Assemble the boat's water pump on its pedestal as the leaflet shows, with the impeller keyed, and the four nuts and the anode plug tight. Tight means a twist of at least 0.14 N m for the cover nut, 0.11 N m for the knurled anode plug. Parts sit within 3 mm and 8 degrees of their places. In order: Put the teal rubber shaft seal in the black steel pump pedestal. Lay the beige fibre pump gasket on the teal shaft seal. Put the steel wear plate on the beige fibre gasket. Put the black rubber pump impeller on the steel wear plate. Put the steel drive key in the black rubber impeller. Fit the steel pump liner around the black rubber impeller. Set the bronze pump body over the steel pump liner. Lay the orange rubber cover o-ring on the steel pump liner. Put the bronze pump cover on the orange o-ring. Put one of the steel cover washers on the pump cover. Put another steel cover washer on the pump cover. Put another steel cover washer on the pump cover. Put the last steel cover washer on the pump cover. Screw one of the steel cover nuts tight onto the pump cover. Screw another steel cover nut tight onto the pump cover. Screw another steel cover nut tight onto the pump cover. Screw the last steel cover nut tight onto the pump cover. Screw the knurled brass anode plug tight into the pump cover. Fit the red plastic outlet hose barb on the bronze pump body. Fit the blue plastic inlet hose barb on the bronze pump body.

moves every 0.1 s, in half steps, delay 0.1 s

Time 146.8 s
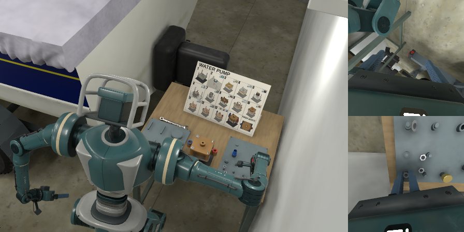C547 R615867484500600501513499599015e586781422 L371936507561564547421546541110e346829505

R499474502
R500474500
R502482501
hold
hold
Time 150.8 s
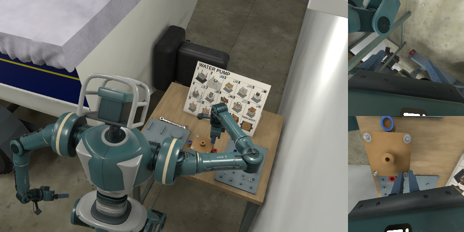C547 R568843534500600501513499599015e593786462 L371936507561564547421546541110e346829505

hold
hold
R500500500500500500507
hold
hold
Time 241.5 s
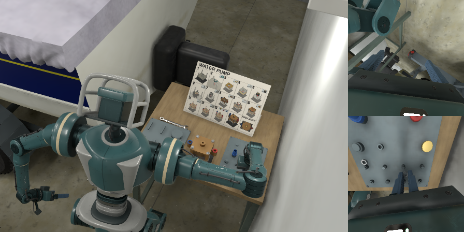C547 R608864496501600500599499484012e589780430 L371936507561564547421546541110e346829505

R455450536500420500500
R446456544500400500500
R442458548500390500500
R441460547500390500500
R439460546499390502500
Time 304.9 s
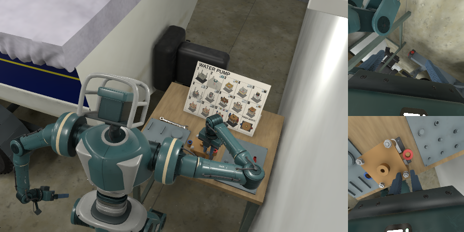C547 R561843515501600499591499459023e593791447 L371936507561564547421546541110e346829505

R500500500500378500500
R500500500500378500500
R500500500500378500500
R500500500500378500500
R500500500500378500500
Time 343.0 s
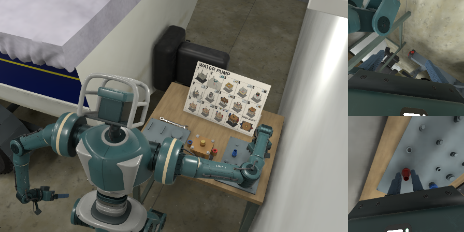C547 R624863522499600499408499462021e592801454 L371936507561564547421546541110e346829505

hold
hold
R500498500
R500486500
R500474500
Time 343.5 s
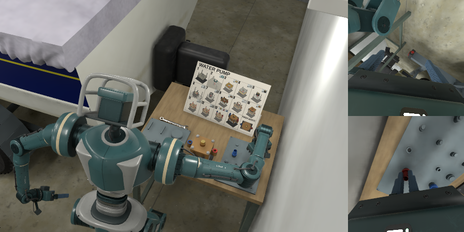C547 R624862522499600499408499462013e592801454 L371936507561564547421546541110e346829505

R501476498
R503484500
R502492501
hold
hold
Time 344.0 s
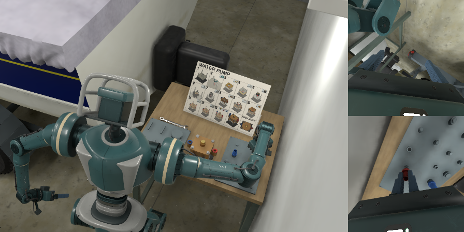C547 R624858522499600499408499462013e592800454 L371936507561564547421546541110e346829505

hold
R476480498500490500500
R449460499500480500500
R424450497500468500500
R408454499500460500500
R399458497500458500500
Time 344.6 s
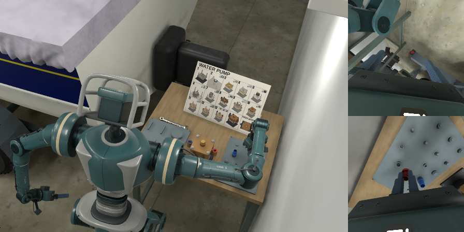C547 R612850521500600499416500446013e593794448 L371936507561564547421546541110e346829505

R394458496499456502500
R393456498499456502500
R395456502499456502500
R398460501499456502500
R405468502499458502500
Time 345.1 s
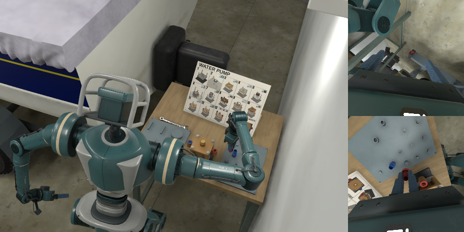C547 R585839521501600499444500417013e593792447 L371936507561564547421546541110e346829505

R428488503500468503500e499510523
R456504503500480503500e500504513
R479512501
R494510501500498500500
R499508502
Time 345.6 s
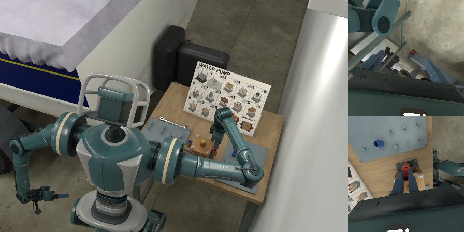C547 R571837521500600499462499408013e593794450 L371936507561564547421546541110e346829505

R500506500
R500504500
R500502500
R500502500
hold
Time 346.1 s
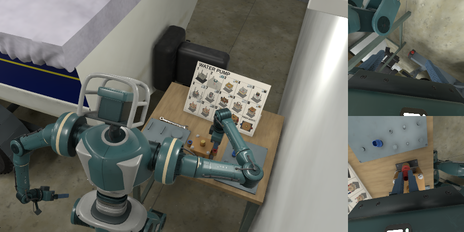C547 R571839521500600499462499408013e593794450 L371936507561564547421546541110e346829505

hold
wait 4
R499502502
R499504502
R499510502
R499514502
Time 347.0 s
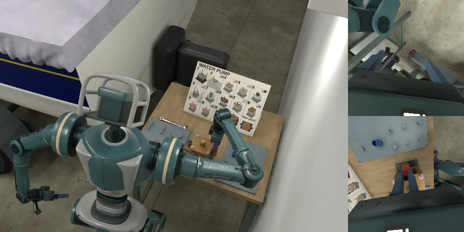C547 R571840521500600499462499408013e593794450 L371936507561564547421546541110e346829505

R500516500
R502518501
R502518501
R500514500
R500512500
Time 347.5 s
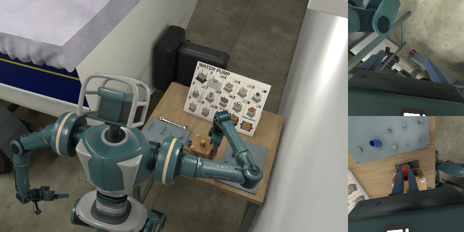C547 R571843521500600499462499408013e593795450 L371936507561564547421546541110e346829505

R502510501
R502502501
R503494500
R503492500
hold
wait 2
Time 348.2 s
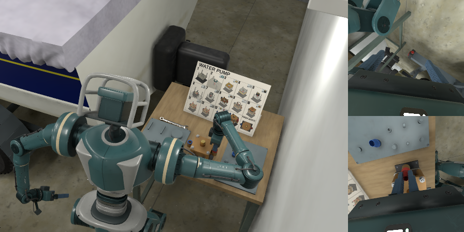C547 R571843521500600499462499407013e593795450 L371936507561564547421546541110e346829505

hold
R503496500
R500498500500500500515
R500500500500500500512
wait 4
R504468501
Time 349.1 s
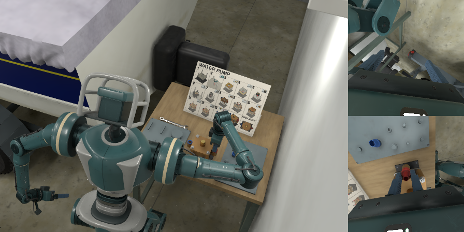C547 R571843521500600499462499407025e593795450 L371936507561564547421546541110e346829505

R515442504
R546456517
R575494528498500499505
R590532532
R585558529
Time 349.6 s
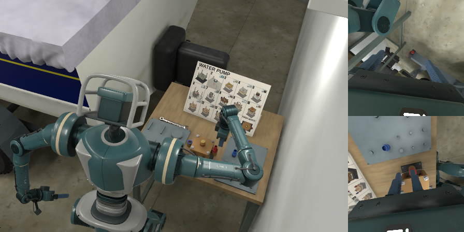C547 R582836525500600499462499408030e593795453 L371936507561564547421546541110e346829505

R578570525
R567568522501500498500
R547556515
R526540506
R509522502
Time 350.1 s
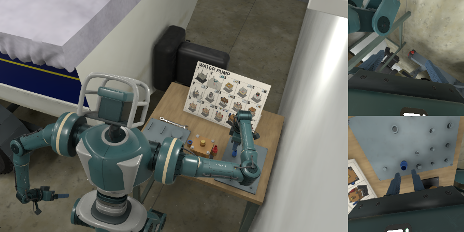C547 R599852531500600499462499408030e592801457 L371936507561564547421546541110e346829505

hold
hold
R500500500
hold
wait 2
R500524500
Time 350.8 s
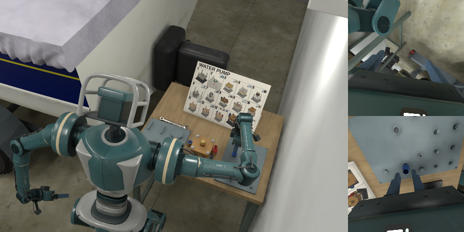C547 R600854531500600499462499408030e591801457 L371936507561564547421546541110e346829505

R502546501
R502548501
R501534498
R501518498
hold
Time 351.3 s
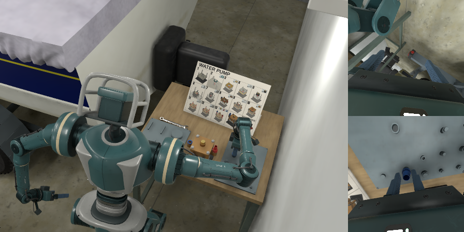C547 R600863531500600499462499408030e591804457 L371936507561564547421546541110e346829505

hold
R500498500500500500470
hold
hold
hold
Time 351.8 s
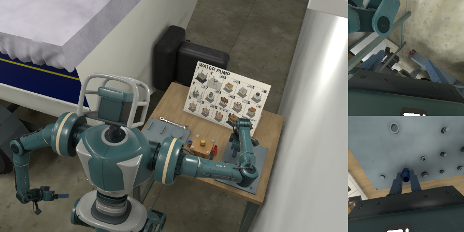C547 R600863531500600499462499408017e591804457 L371936507561564547421546541110e346829505

R500498500
R500488500
R500476500
R499476502
R497482500
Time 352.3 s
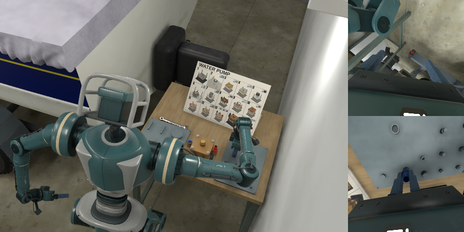C547 R600860531500600499462499408017e591802457 L371936507561564547421546541110e346829505

hold
hold
R500500500
hold
R497496500
R487476503500498500500
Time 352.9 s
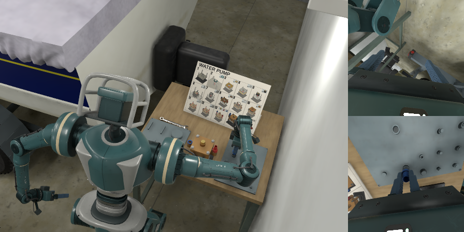C547 R600858531500600499462499408017e591802457 L371936507561564547421546541110e346829505

R475452502500496500500
R453438503500494500500
R437434505500492500500
R425432506499490502500
R421430505499490502500
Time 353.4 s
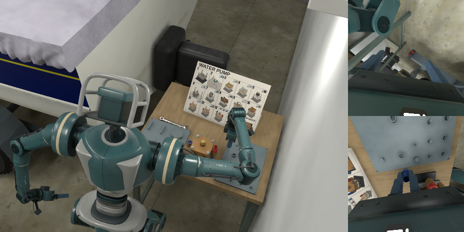C547 R587842532501600499468499405017e592800458 L371936507561564547421546541110e346829505

R421434505500490500500
R418444505500490500500e500490531
R412458503499488502500e499486536
R405470502499488502500e498482540
R402484502499488502500e497482542
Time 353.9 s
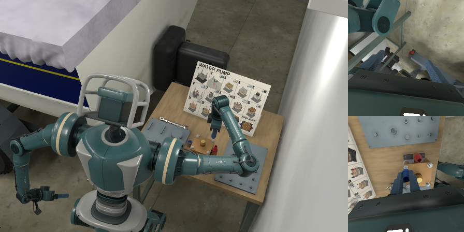C547 R564829533501600499477499403017e591797467 L371936507561564547421546541110e346829505

R404496504499488502500e496484543
R408518505500488503500e491496542
R418538505502490501500e487512541
R446544502500494500500
R473540501500496500500
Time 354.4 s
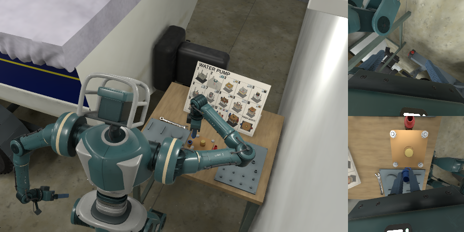C547 R542834534501600499487499401017e589797478 L371937507561564547421546540110e346829505

R492526501
R499512502
R500504500
R500504500
R500506500
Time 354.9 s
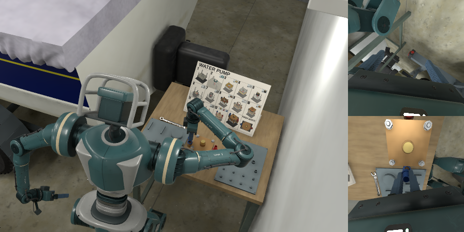C547 R541838534501600499487499401017e588799478 L371936507561564547421546541110e346829505

R503504500
R503502500
hold
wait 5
R498502499
R498504496
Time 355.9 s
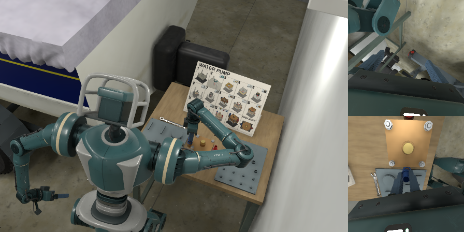C547 R541839534501600499487499401017e588799478 L371936507561564547421546541110e346829505

R498508496
R500512500
R499514502
R500516500
R500516500
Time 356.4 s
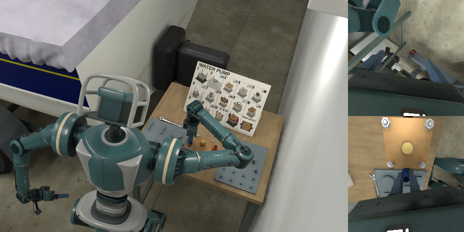C547 R541842533501600499487499401017e588800477 L371936507561564547421546541110e346829505

R502516501
hold
hold
R500500500
R500494500
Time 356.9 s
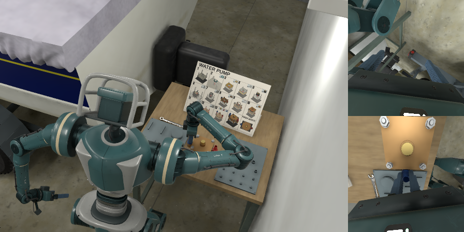C547 R541843533501600499487499401017e588800477 L371937507561564547421546541110e346829505

R500492500
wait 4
R500494500
R502498501500500500515
R502498501500500500513
hold
